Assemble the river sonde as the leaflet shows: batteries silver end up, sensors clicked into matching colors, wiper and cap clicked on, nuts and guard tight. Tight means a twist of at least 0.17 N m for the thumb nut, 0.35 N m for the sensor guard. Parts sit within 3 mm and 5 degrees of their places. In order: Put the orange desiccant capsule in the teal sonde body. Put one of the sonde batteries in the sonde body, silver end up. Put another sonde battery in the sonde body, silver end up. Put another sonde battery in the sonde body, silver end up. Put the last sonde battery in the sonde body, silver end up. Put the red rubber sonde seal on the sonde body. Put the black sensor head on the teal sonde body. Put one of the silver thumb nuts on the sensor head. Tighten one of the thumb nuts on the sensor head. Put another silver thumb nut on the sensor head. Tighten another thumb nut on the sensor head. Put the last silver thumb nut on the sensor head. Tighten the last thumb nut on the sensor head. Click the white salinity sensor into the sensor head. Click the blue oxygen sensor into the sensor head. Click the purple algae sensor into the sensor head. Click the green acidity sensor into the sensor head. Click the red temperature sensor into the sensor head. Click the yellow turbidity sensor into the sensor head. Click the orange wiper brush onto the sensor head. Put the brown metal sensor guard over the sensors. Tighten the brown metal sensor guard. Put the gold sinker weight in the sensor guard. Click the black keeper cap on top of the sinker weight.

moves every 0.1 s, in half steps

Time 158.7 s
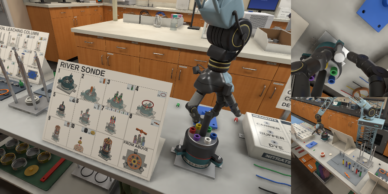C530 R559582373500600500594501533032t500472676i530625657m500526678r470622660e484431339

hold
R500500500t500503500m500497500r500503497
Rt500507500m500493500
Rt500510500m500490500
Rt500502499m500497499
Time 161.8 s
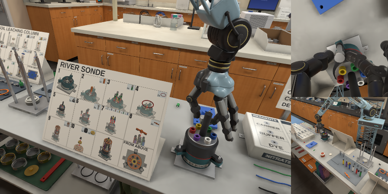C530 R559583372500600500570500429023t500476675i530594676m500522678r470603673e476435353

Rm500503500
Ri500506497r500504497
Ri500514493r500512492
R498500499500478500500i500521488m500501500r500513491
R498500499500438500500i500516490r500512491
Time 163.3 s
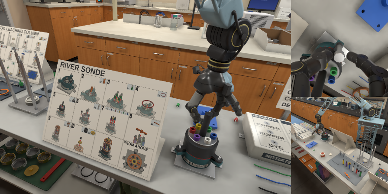C530 R559582373500600500594500533030t500472676i530625657m500526678r470624657e484431339

Rt500506500m500493500
Rt500510500m500490500
Rt500503499i500499501m500495498r500499501
Rt500506497i500494505m500489495r500494505
Rt500511495i500493506m500482492r500493506
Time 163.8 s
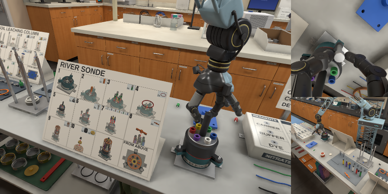C530 R559583373500600500595500533021t500477676i530623658m500521678r470623658e484431340

R500500500500514500500t500512495i500492506m500482492r500492506
R498498499500538500500t500512496i500492506m500481493r500492506
R498498499500554500500t500512496i500492506r500492506
R500498500500560500500i500492505r500492505
R500498500500560500500i500492505r500492505
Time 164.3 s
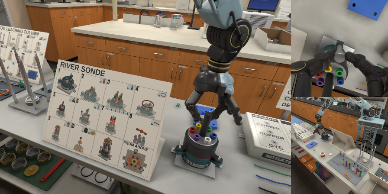C530 R559583372500600500600500499019t500478675i530611668m500520677r470610668e481432344

R500498500500560500500i500492505r500492505
R498498499500562500500i500492505r500492505
R498498499500562500500i500492505r500492504
R498500499500560500500
R498498499500560500500r500495502
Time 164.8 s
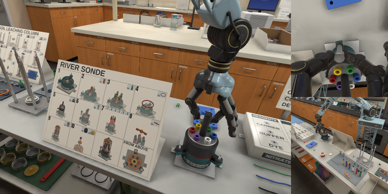C530 R559583372500600500584500446019t500478675i530599675m500520677r470598675e477434350

R498498499500546500500
R500498500500522500500
R500498500
R498498499500500500500
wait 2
Rt500506498m500490497
Rt500499500m500499500
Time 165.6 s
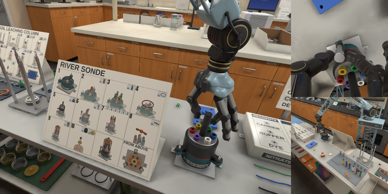C530 R559583372500600500571500429019t500478675i530598676m500520678r470596676e476435353

Rm500501500
hold
Rt500499500
Rm500501500
Rt500497500m500502500
hold
Rt500499500i500505497r500505497
Rt500499500i500514491m500501500r500515492
R500498500500478500500t500499500i500516490m500501500r500517490
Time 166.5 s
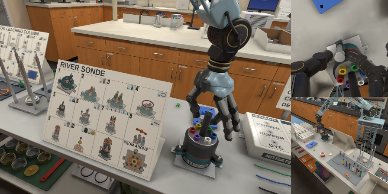C530 R558582372500600500571500429027t500474676i530603672m500524678r470602673e476434353

R500500500500438500500i500516489m500501500r500516490
R501500498500408500500i500513490m500501500r500513491
R501500498500398500500i500510492r500510493
R500498500500396500500r500507494
R500498500500394500500
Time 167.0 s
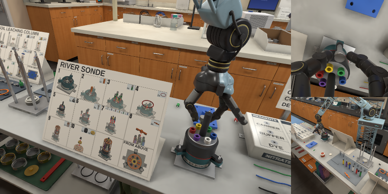C530 R559582372500600500600500498029t500473676i530624658m500525678r470623659e481432344

R500498500500404500500i500501499r500502498
R500500500500442500500r500503497
Rr500503497
Rr500505496
Rr500503497
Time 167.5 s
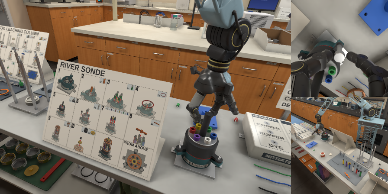C530 R559582373500600500591500542029t500473676i530624657m500525678r470621661e484431339

Rt500501500m500498500r500505496
Rt500505500m500495500
Rt500508500m500495500
Rt500504500m500495500
Rt500500499m500498500
Rt500504498i500497503m500490496r500500499
Rt500510496i500493506m500483493r500496503
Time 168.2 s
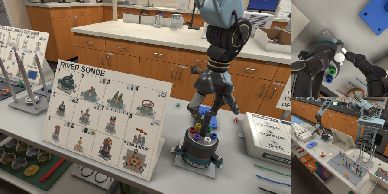C530 R559582373500600500591500542022t500476676i530624657m500522679r470623659e484431339

Rt500513495i500493506m500480491r500493506
R498498499500506500500i500492506m500481493r500493505
R498498499500538500500i500492506m500481493r500495504
R498498499500570500500t500512496i500492506r500496503
R500498500500584500500i500492505r500494504
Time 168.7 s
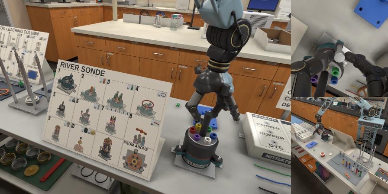C530 R559583373500600500598500517019t500478675i530612667m500520678r470611668e482431342

R500498500500586500500i500492505m500480492r500497502
R500498500500586500500i500493504
R498498499500584500500i500493504r500498501
R498498499500584500500
R498498499500578500500i500495502r500498501
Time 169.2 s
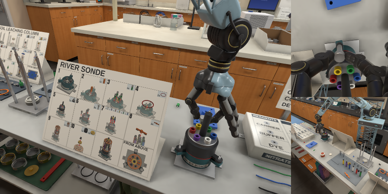C530 R559583372500600500582500443019t500478675i530601674m500520678r470606671e477434351

R498498499500548500500r500497502
Ri500496501r500497502
Ri500496502
Rr500499500
Rt500508497i500499500m500486495r500501499
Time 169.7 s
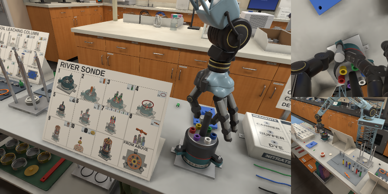C530 R559583372500600500568500426019t500478675i530595676m500520678r470603673e475435354

Rt500502499i500501499m500496499r500501499
Rt500499500i500502499m500501500r500501500
hold
Rt500499500
Rt500499500m500500499
R500500500t500497500m500502500
Rm500502500
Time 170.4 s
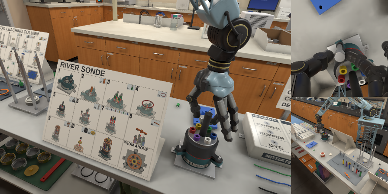C530 R558582372500600500568500427025t500475675i530597675m500523678r470604673e475435353

R500500500500492500500t500499500m500501500
R500500500500462500500t500499500i500512494m500501500r500508495
R500498500500432500500i500519489m500501500r500512491
R500498500500416500500i500519488r500510493
R500500500500414500500t500499500i500515489m500501500r500509493
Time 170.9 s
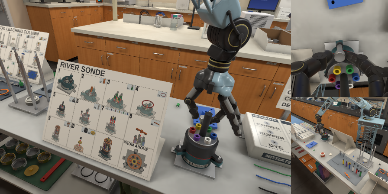C530 R559582372500600500589500454028t500473675i530611668m500525678r470611668e478433349

R500500500500414500500i500510492r500511491
R500500500500416500500i500506495
R500498500500416500500i500504497
R500500500500424500500
R501500498500452500500
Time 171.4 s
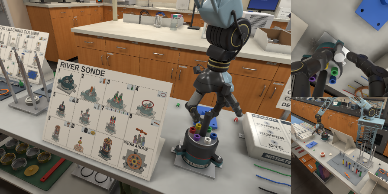C530 R559582373500600500596500530030t500473675i530624657m500525678r470623658e483431340

Rr500501499
hold
hold
Rt500501500m500498500
Rt500505500m500495500
Rt500508500m500491500
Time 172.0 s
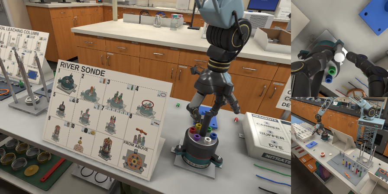C530 R559582372500600500591500542028t500473675i530625657m500525678r470625657e484431339

Rt500504500m500495500
Rt500499500m500499499
Rt500504498i500498501m500492496r500497502
Rt500510497i500495505m500484494r500493506
Rt500513495i500493506m500480492r500492506
R498498499500508500500i500492506r500492506
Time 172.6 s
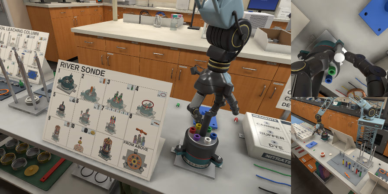C530 R559583373500600500591500542019t500477675i530621660m500520677r470620661e484431339

R498498499500538500500i500492506r500492506
R498498499500568500500i500492506m500480493r500492505
R498498499500584500500i500492505r500492505
R498498499500586500500i500492505r500492505
R500498500500586500500i500492505m500480492r500492505
